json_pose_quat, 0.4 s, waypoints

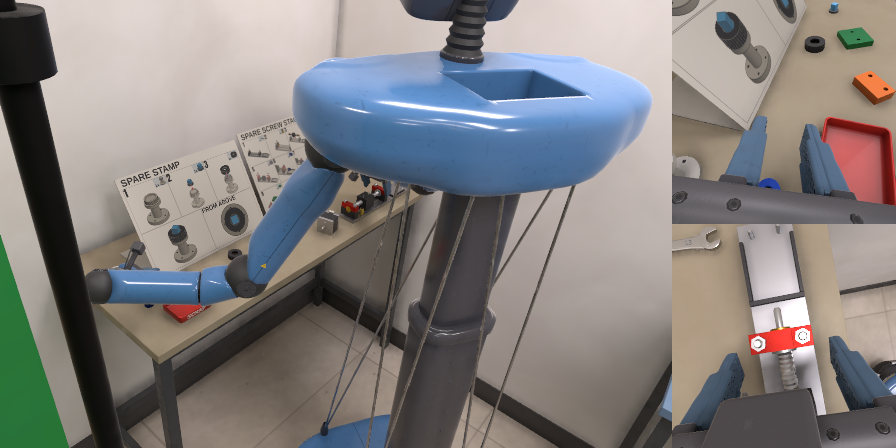R 708 -223 918, 21 -38 -90, -87 -49 0, 85. L 352 562 926, 66 -56 -50, -73 -64 -23, 34. Base. Camera -772 561 1782, 78 -33 -53, -35 -93 8
{"right": {"position": [0.708, -0.223, 0.918], "rotation": [0.114, 0.841, -0.492, 0.192], "gripper": 0.085}, "left": {"position": [0.352, 0.562, 0.926], "rotation": [0.109, 0.766, -0.407, 0.486], "gripper": 0.034}, "base": [0.000, 0.000, 0.000]}

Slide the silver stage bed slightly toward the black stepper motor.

{"left": {"position": [0.337, 0.599, 0.921], "rotation": [0.180, 0.801, -0.294, 0.489]}}
